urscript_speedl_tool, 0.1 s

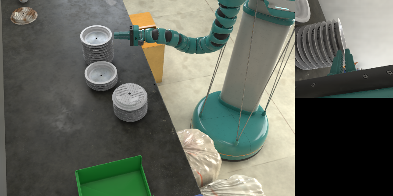R -143 1226 1474, -100 0 -2, 0 -100 0, 8. Camera 1406, 2 76 65, 100 -2 0

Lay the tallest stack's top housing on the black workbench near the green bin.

speedl(in_tool([-0.001, -0.002, 0.061, 0.00, 0.00, 0.00]), a=5)
rq_move(234)
